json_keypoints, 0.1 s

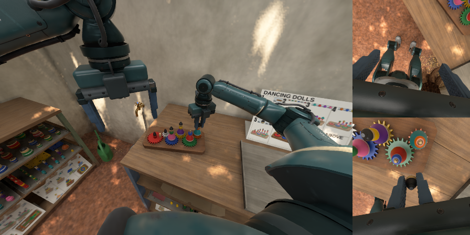R 457 -300 167, -1 1 -100, -6 -100 -1, 20. L 352 -14 376, 0 0 -100, 0 -100 0, 110. Base. Camera 109 -33 552, 72 -30 -62, -39 -92 0
{"right": {"points": [457.9, -300.4, 286.5, 458.4, -279.9, 166.6, 455.9, -319.6, 166.4]}, "left": {"points": [352.3, -14.2, 496.3, 352.3, -79.1, 376.3, 352.3, 50.9, 376.4]}, "base": [0.0, 0.0, 0.000]}

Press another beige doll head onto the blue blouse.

{"right": {"points": [477.6, -281.7, 283.0, 478.3, -271.1, 163.1, 477.3, -291.5, 163.0]}, "left": {"points": [352.1, -14.1, 496.5, 352.1, -79.1, 376.5, 352.1, 50.9, 376.5]}}
